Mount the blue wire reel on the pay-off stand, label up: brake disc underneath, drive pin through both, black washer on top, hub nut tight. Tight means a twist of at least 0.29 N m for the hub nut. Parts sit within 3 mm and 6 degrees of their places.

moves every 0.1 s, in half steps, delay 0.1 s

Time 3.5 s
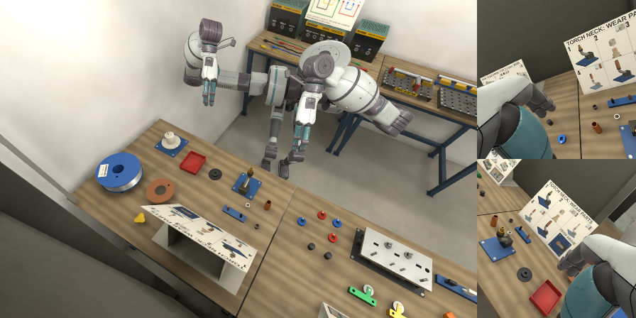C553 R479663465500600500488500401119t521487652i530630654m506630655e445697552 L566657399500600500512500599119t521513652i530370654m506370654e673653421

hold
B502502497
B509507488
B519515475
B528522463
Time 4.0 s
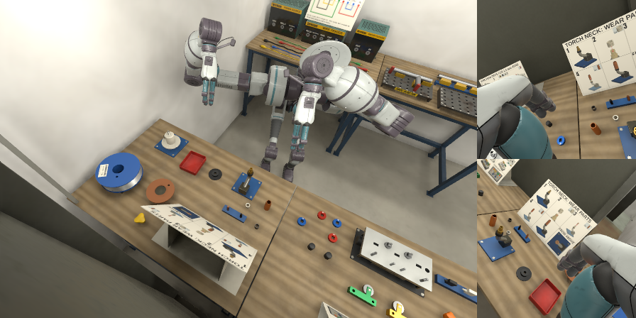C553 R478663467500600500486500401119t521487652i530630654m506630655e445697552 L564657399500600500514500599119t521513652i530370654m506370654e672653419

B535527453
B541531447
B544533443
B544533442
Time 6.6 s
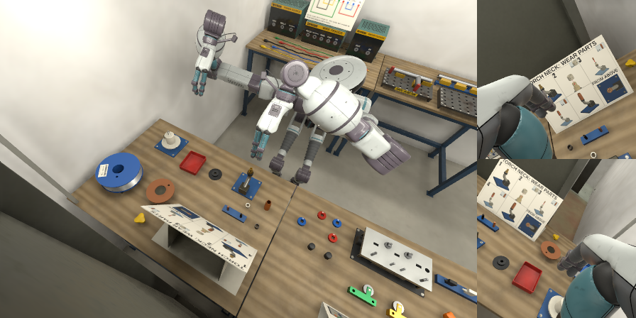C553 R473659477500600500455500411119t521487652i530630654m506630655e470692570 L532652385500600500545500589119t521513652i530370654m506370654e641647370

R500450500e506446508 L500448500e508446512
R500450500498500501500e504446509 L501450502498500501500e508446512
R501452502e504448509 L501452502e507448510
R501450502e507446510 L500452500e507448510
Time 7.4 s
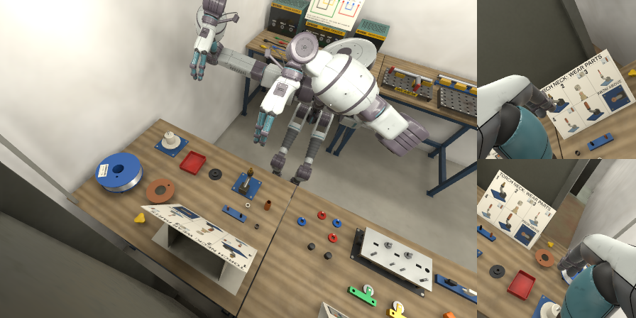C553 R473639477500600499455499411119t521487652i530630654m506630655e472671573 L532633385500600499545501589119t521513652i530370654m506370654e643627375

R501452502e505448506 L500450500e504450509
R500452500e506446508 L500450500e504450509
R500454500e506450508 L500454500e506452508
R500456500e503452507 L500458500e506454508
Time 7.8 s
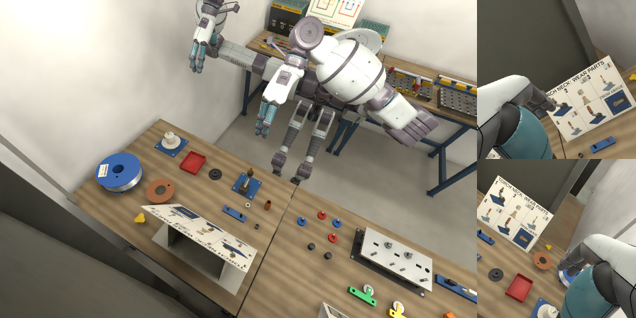C553 R473630477500600499455499411119t521487652i530630654m506630655e473660575 L532623385500600499545501589119t521513652i530370654m506370654e644617377

R500456500e505452506 L500456500e506454508
R500456500e506450508 L500456500e504454509
R500458500e506454508 L501456502e504456509
R501462502e503460507 L501462502e505460506
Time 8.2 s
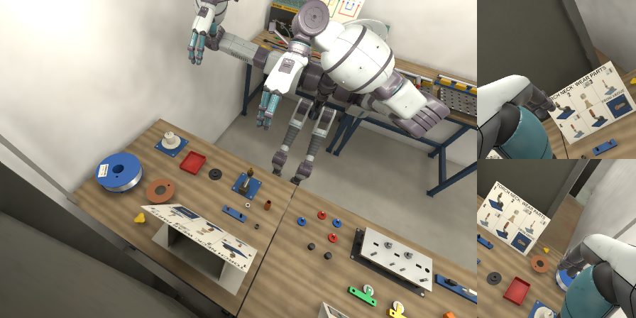C553 R473621477500600499455499411119t521487652i530630654m506630655e474650577 L532614385500600499545501589119t521513652i530370654m506370654e645607378

R501460502e503456507 L500460500e505456506
R500454500e505448511 L500454500e506450508
R500450500e508442512 L500448500e508444512
R501452502e508446512 L501452502e507448510
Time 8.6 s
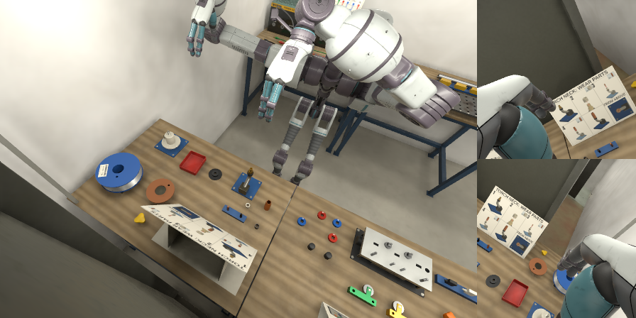C553 R473612477500600499455499411119t521487652i530630654m506630655e475640578 L532605385500600499545501589119t521513652i530370654m506370654e646598380

R501454502e508446512 L501454502e507448510
R500452500e509440515 L500450500e509446514
R499456498e509444515 L499456498e510450513
R500462500e509450515 L499462498e510454511
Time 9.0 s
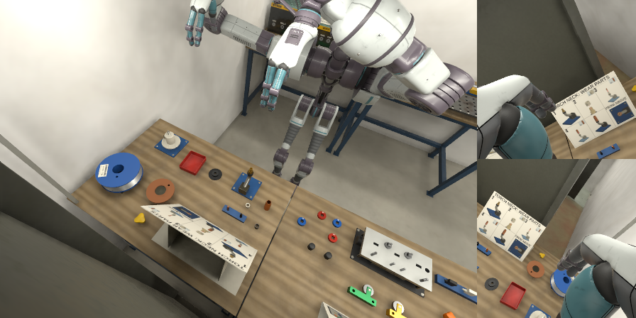C553 R473602477500600499455499411119t521487652i530630654m506630655e477628581 L533595385500600499545501589119t521513652i530370654m506370654e647587383

R499464498e508450516 L499466498e510454511
R499470498e508452518 L499472498e512456512
R498482496e507462515 L498484496e509468509
R498494496500500500500 L498498496502500499500e503488503
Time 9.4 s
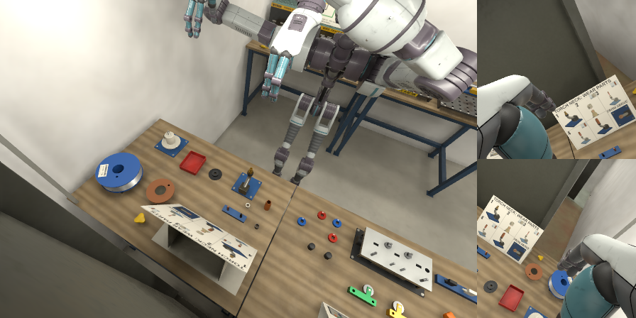C553 R473594477500600500455500411119t521487652i530630654m506630655e479615585 L532588385500600499545501589119t521513652i530370654m506370654e649576386

R498500496 L497504495
R497502497
R497496499500500500500
R501494502
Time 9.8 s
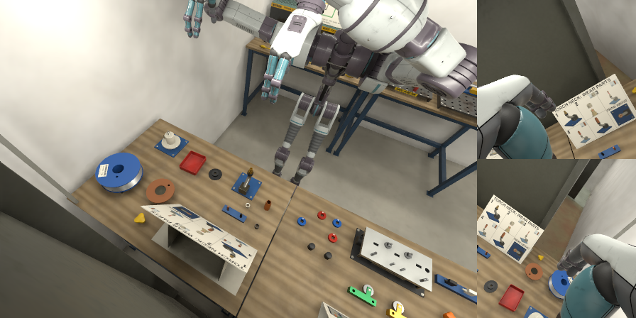C553 R473595476500600500455500411119t521487652i530630654m506630655e479615585 L532589384501600500545500589119t521513652i530370654m506370654e649576385

hold
L503498503501500502500
L519514489513496505500
L544534471532490507500
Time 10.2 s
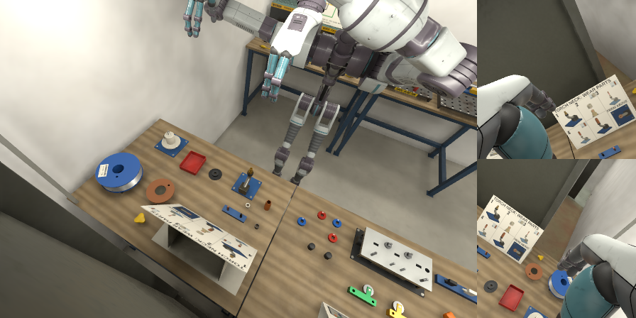C553 R473594476500600500455500411119t521487652i530630654m506630655e479614586 L532588384500600500545500589119t521513652i530370654m506370654e649576385

L570550456546484509500
L586554453556480511500
L601554457563478513500
L611554464569474512500
